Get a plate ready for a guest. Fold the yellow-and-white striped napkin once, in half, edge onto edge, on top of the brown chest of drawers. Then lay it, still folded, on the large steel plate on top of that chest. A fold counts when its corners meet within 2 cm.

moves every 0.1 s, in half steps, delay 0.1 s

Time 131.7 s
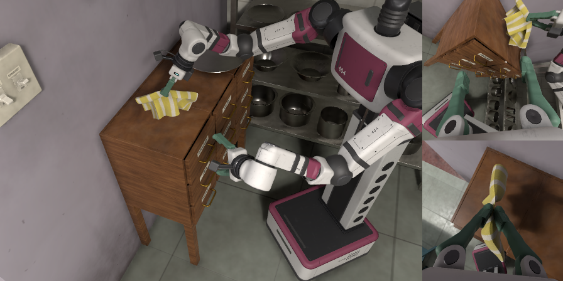C548 R456699481447584489513521597002e526680522 L502708421452547574491413549100e585701399

hold
R500498500
hold
hold
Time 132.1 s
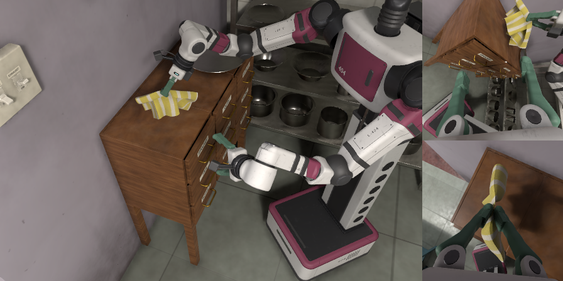C548 R456699481447584489513521597002e526680522 L502708421452547574491413549100e585701399

R500500500
hold
hold
R510504499493506496500
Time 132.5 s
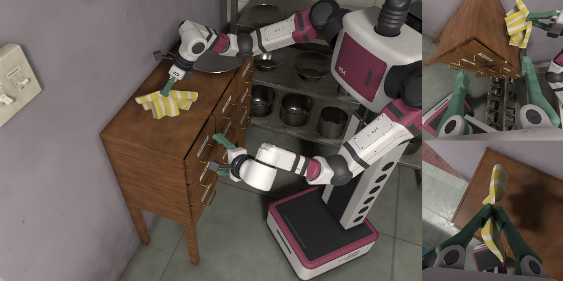C548 R456699481447584489513521597002e526680522 L502708421452547574491414549100e585701399

R521510499487512493500
R525518500485516490500
R524522499485514490500
R516528499490508493500
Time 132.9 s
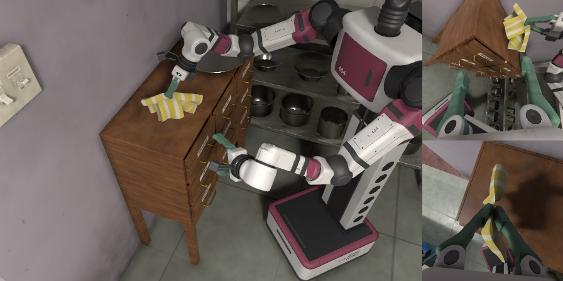C548 R461703481451586485524530592002e528682525 L502708421452547574491413549100e585701399

R507532504
R503530514
R501524524499500501500
R500518531
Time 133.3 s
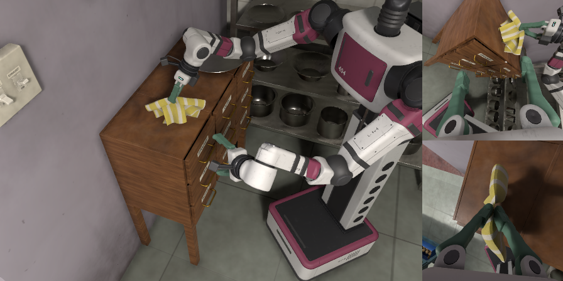C548 R461709484452586484526531591002e531686528 L502708421452547574491413549100e585701399

R500518534497500500500
R500518537497500500500
R498516535
R498516535497500500500
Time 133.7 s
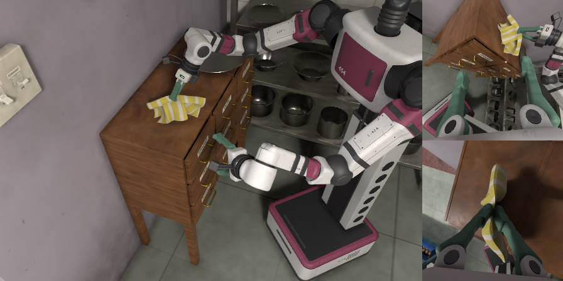C548 R461713491451586482525533591002e533686535 L502708421452547574491413549100e585701399

R500518534496502501500
R501518535
R500516537499500501500
R497514534
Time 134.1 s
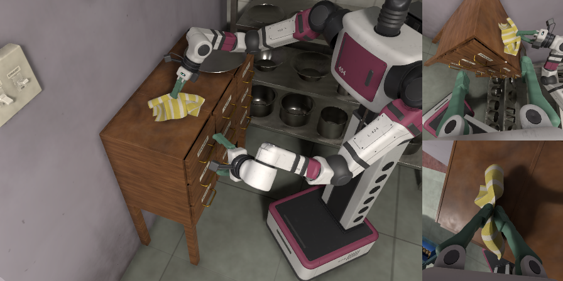C548 R461717499451585481526535590002e536687541 L502708421452547574491413549100e585701399

R495514532496500501500
R497514531
R497514531497500503500
R497514531497500503500
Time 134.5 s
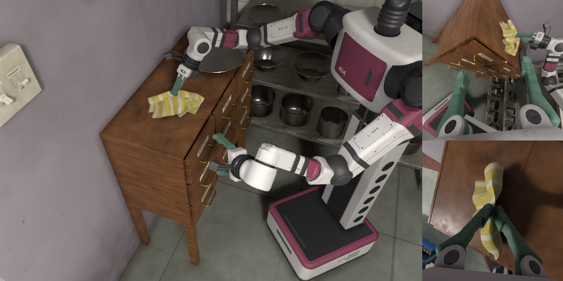C548 R460720506450584479525538589002e539686546 L502708421452547574491413549100e585701399

R497512531496502501500
R495512532496502501500
R495514532496500504500
R495514532
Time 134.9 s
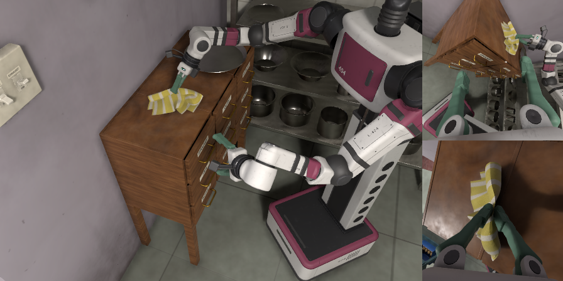C548 R459723513449583477525541588002e541686549 L502708421452547574491413549100e585701399

R497512531497500503500
R497510525496502501500
R497510523
R498506513499500501500
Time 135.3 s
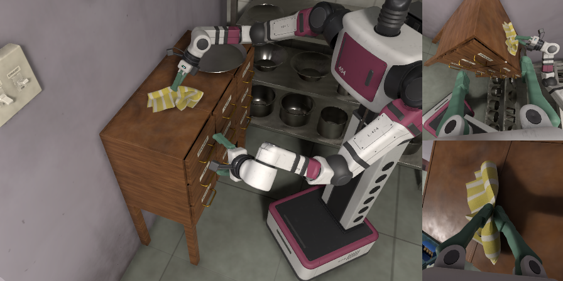C548 R458726520447581475525543587002e543685553 L502708421452547574491413549100e585701399

hold
R500500500
hold
R500500500
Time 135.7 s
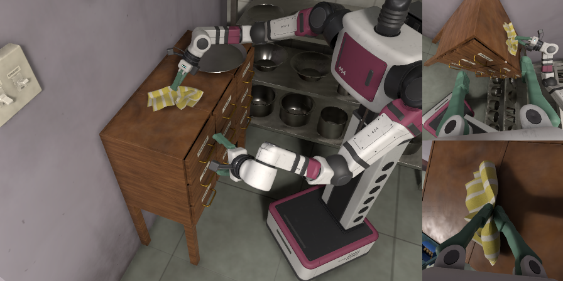C548 R458726520447581474524544587002e544686553 L502708421452547574491413549100e585701399

R500506506501500499500
R500512511
R500514514501500499500
R501514513503500500512
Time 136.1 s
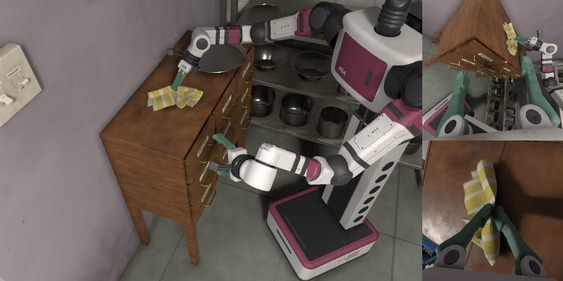C548 R458728522448581474524543587002e544686553 L502708421452547574491413549100e585701399

R500510508
hold
hold
hold
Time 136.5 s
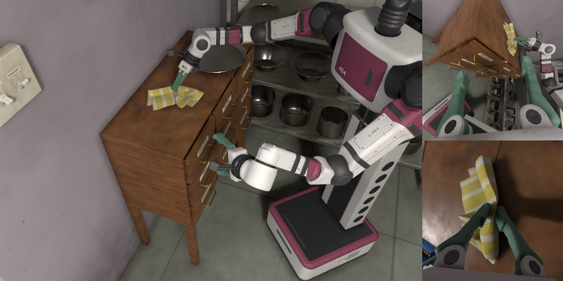C548 R458729523447581475524542587014e544686553 L502708421452547574491414549100e585701399

hold
R501498499500500500510
R500498500
R500498500500500500511
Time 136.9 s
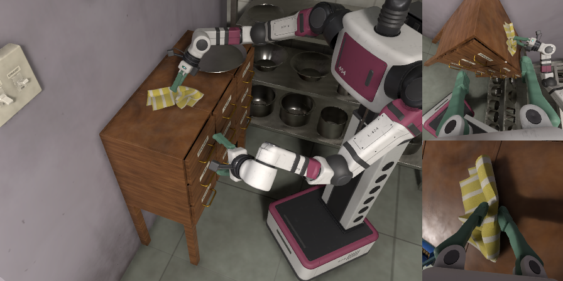C548 R458729523447581475524542587024e544686553 L502708421452547574491413549100e585701399

R500496500
hold
hold
R500496500
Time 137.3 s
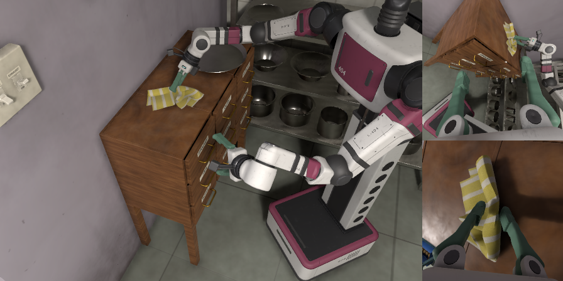C548 R458728523447581475524542587029e544686553 L502708421452547574491414549100e585701399

R501488501501500499500
R503480503
R503472506504500499500
R503466506507500499500
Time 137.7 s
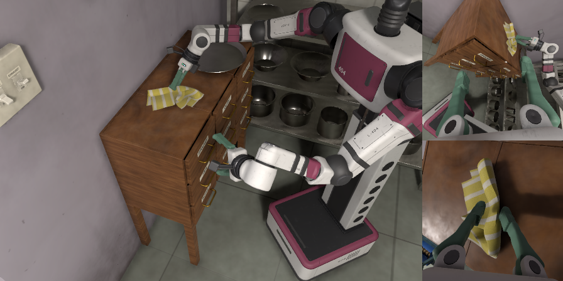C548 R458724524448582477525540588029e544684554 L502708421452547574491413549100e585701399

R506464503507498499500
R510464502507496499500
R514464500513488499500
R518464496520480500500
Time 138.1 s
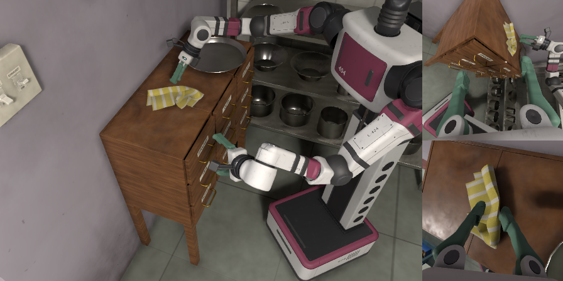C548 R460716524450584481521534592029e543679557 L502708421452547574491413549100e585701399

R521464493521476499500
R521466493521478499500
R517474495516482499500
R513482496510488499500
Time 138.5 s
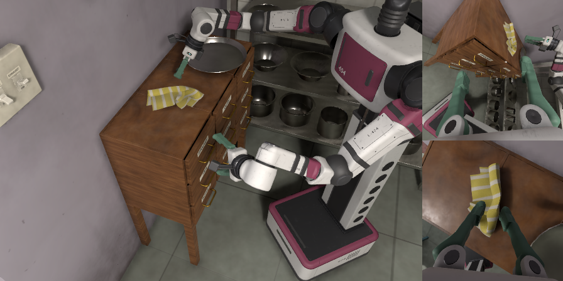C548 R465709523452587486506519598029e542676558 L502708421452547574491413549100e585701399

R506490497
hold
R500500500500498500500
hold
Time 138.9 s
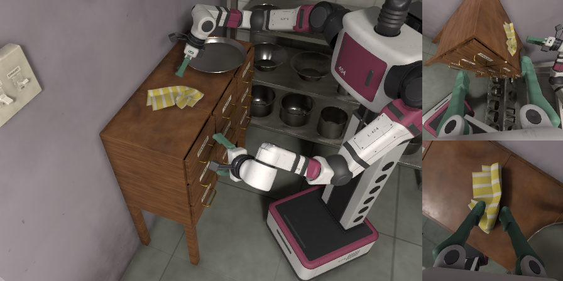C548 R465708523453587486503517598029e542675558 L502708421452547574491414549100e585701399

hold
R511508497501496499487
R523516495504492499479
R533524490507486499500
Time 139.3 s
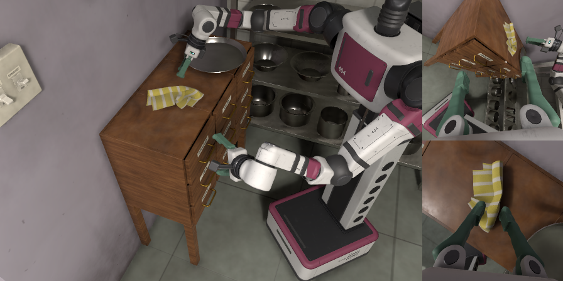C548 R468710522454588486500516599029e543676559 L502708421452547574491413549100e585701399

R541532491510480499470
R547536488510478499500
R547536488509478497500
R538534490509480497500
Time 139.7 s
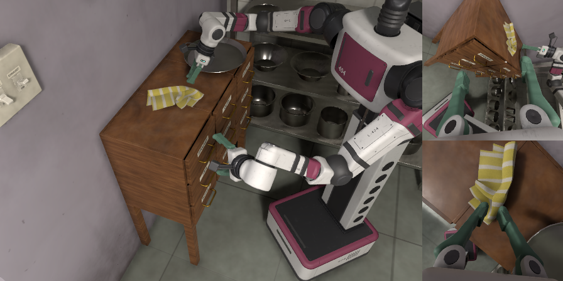C548 R478718520457589486484508598010e549680562 L502708421452547574491413549100e585701399

R527534493507484499500
R516534496503492497500
R509530497
R501528499
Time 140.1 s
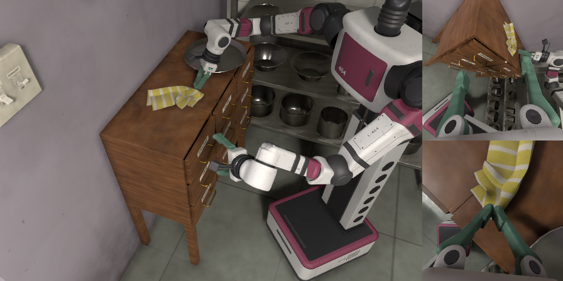C548 R482725519459590485477505597000e552684562 L502708421452547574491414549100e585701399

R499528499
R497526500
R500522500
R500512500
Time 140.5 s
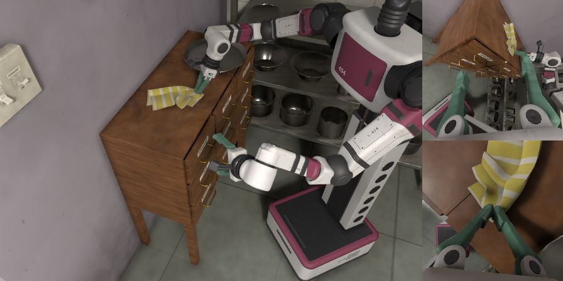C548 R481730518459590485477506597000e552687561 L502708421452547574491414549100e585701399

hold
hold
hold
hold
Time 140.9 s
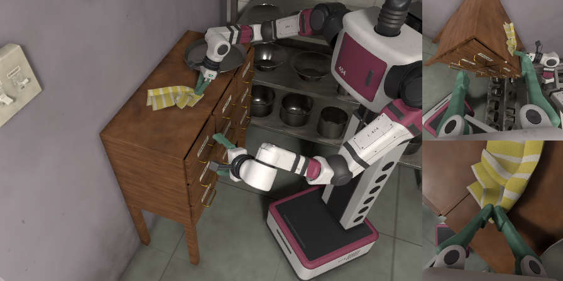C548 R481731518459590485477506597000e553688560 L502708421452547574491413549100e585701399

hold
R500502500
hold
hold
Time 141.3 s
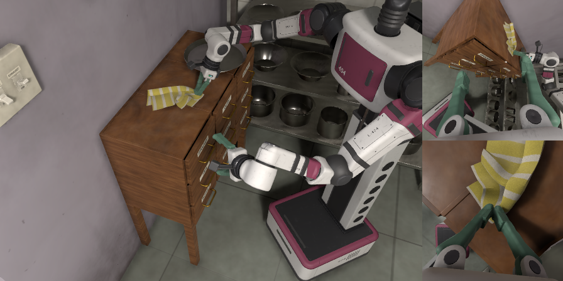C548 R481731518459590485477506597000e553688560 L502708421452547574491413549100e585701399

hold
R501502499
hold
R500502500
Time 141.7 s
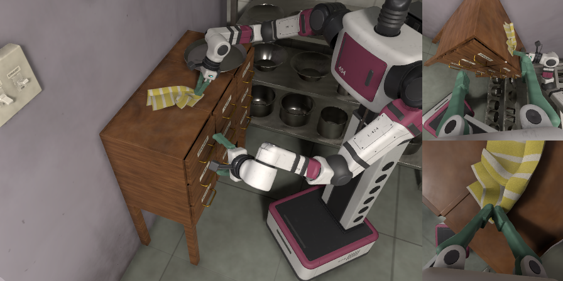C548 R481731518459590485477506597000e553688560 L502708421452547574491414549100e585701399

hold
hold
hold
hold
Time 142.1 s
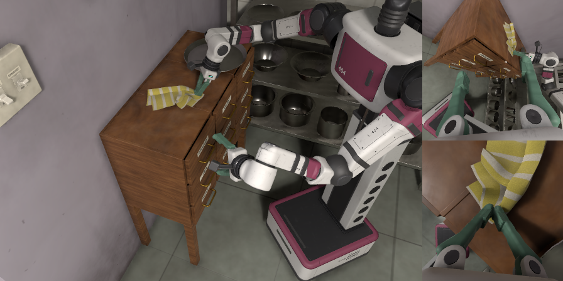C548 R481732518459590485477506597000e553688560 L502708421452547574491413549100e585701399

hold
R500502500
hold
hold
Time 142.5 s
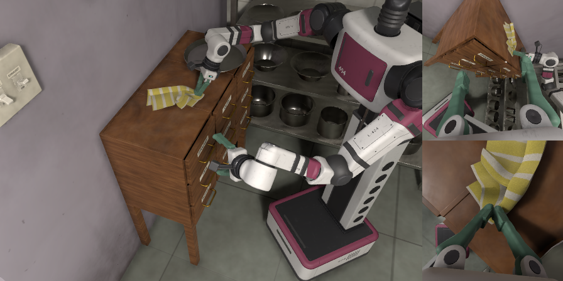C548 R481732518459590485477506597000e553688560 L502708421452547574491414549100e585701399

R500502500
hold
hold
R501502499
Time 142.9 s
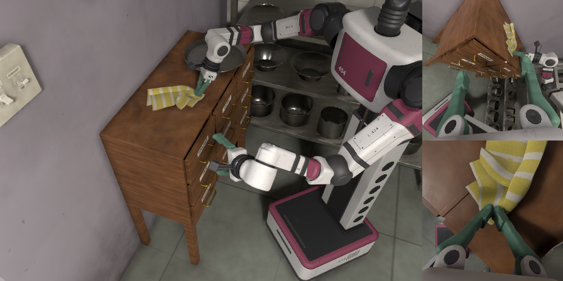C548 R481732518459590485477506597000e553688560 L502708421452547574491414549100e585701399

hold
hold
hold
hold
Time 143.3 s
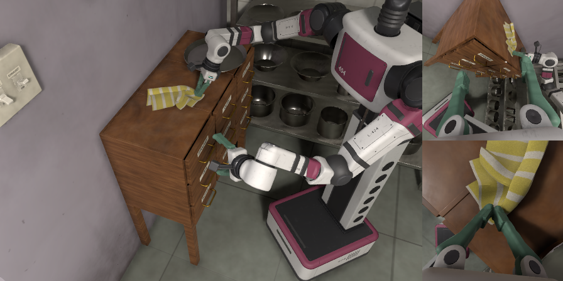C548 R481733518459590485477506597000e553689560 L502708421452547574491414549100e585701399

R501500501
hold
R500502500
hold
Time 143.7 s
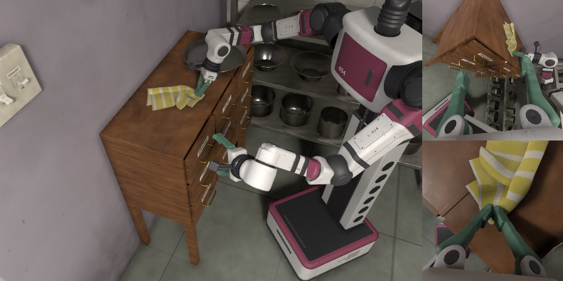C548 R481733518459590485477506597000e553689560 L502708421452547574491414549100e585701399

hold
hold
R500500500
R500502500
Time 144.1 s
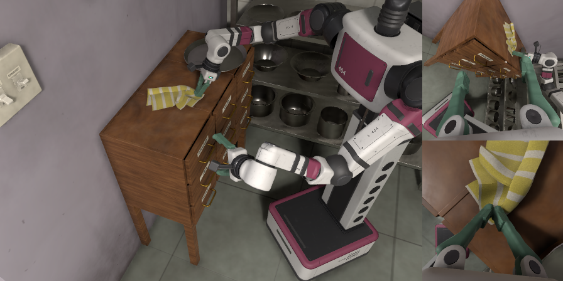C548 R481733518459590485477506597000e553689560 L502708421452547574491413549100e585701399

hold
hold
hold
hold
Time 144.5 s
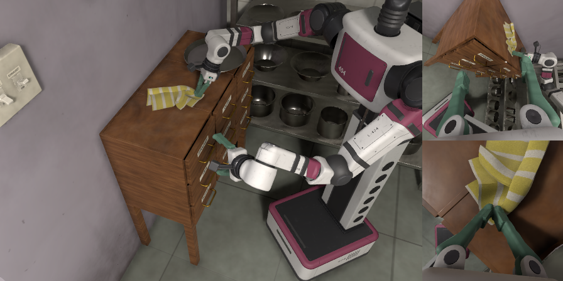C548 R481733518459590485477506597000e553689560 L502708421452547574491413549100e585701399

R501502501
R501506504
R503504514
R505504526
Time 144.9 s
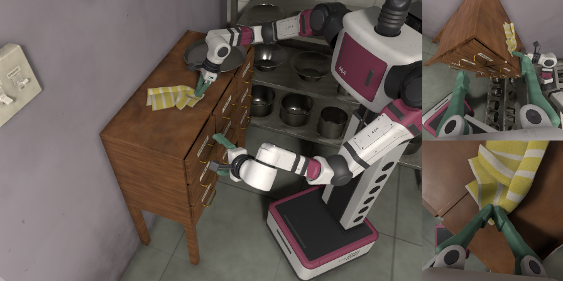C548 R482733519459590485477506597000e554689560 L503708420452547574491413549100e585701399

R504504533
R504504535
R504504535
R504504535
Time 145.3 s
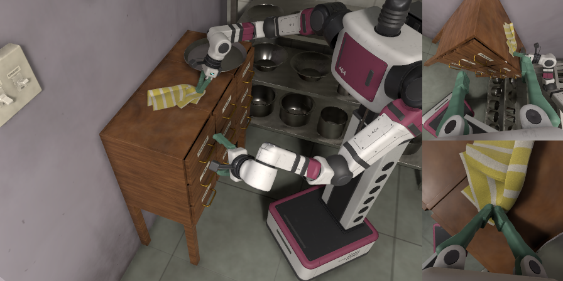C548 R482733526459590485477506597000e557685565 L502708421452547574491413549100e585701399

R505504534
R505504534
R504504535
R504504535
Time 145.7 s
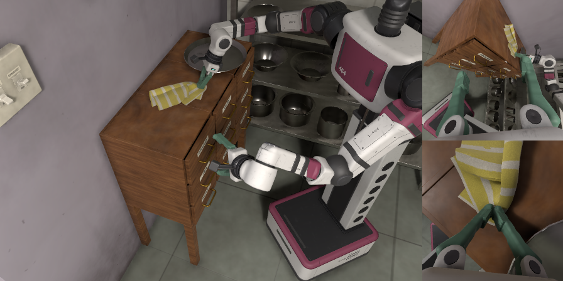C548 R483733533459590485477506597000e559681569 L502708421452547574491413549100e585701399

R505504531
R503504525
R501504516
hold
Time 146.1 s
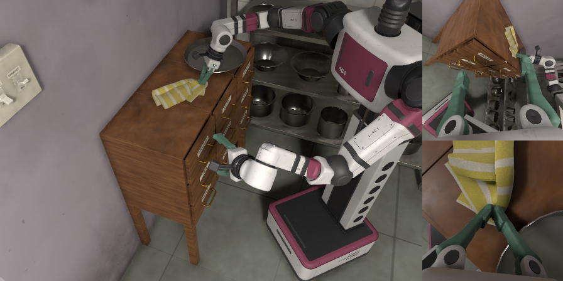C548 R484733538459590485477506597000e561679571 L503708421452547574492413549100e585701399

hold
R499494501
R500482500500500500510
R500472497500500500508
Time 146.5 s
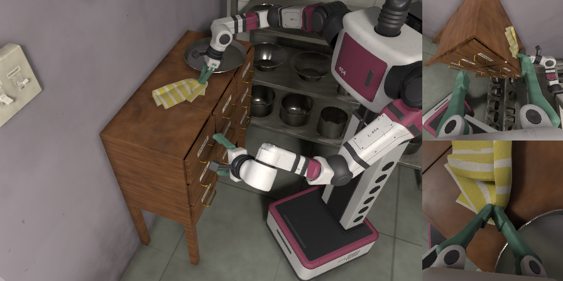C548 R484732538459590485477506597000e561677572 L502708421452547574491414549100e585701399

R501468496500500500515
R499468490501506499500
R494472486500514497524
R489478480499524496500
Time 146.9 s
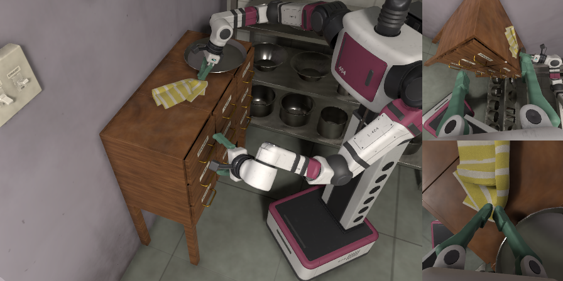C548 R484725537459590487482506598010e558674572 L502708421452547574491414549100e585701399

R488484476499532493523
R486484472499536493500
R488484470499536493509
R488486470499536493500
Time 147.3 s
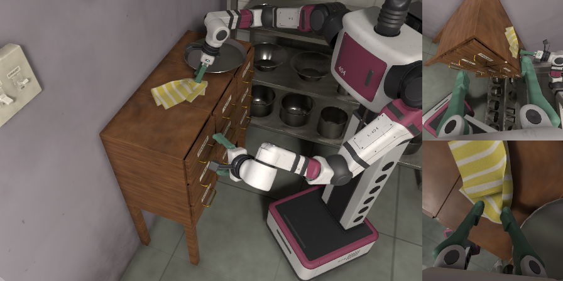C548 R481722531461592495505507600035e553677568 L502708421452547574491414550100e585701399

R486488472499534493500
R488496473500530494500
R489504472500526494500
R489510474500522494500
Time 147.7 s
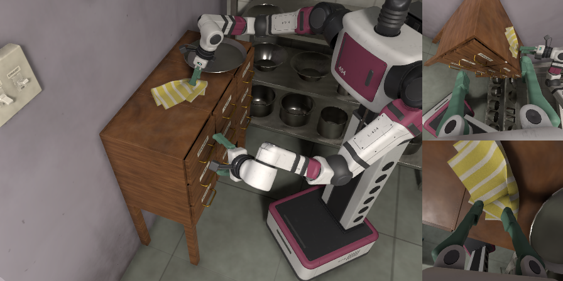C548 R478721524466594505532507594037e544682556 L502708421452547574491414549100e585701399

R490516476500520494500
R490520476500520497500
R490520476500518497500
R492516477500516497500
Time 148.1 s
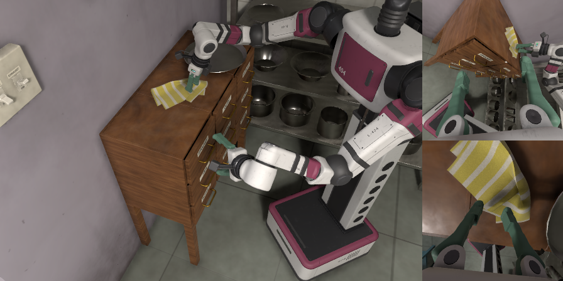C548 R476725519471595509546506588037e540686547 L502708421452547574491414549100e585701399

R493512482500514497500
R496508490
hold
hold
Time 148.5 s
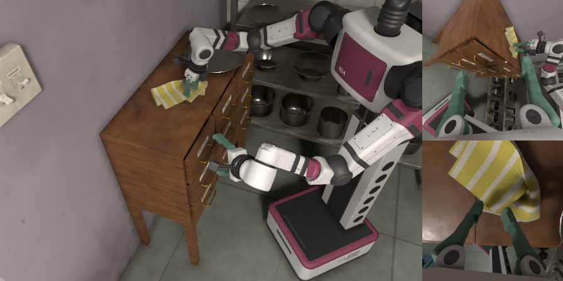C548 R474727516473596511552505585037e538688543 L502708421452547574491413549100e585701399

hold
hold
R504502496496500490500
R511506492492500480500
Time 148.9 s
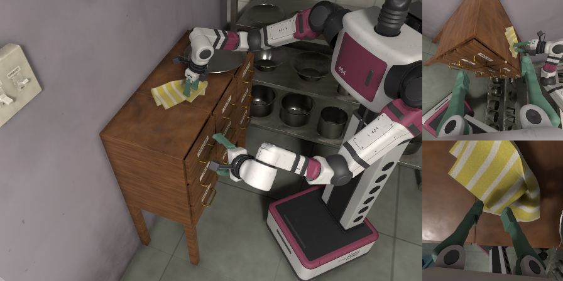C548 R475727516476597510552504585037e538687542 L502708421452547574491414549100e585701399

R516508490489500474500
R516510490485500470500
R517508489485498467500
R517508489486498469500
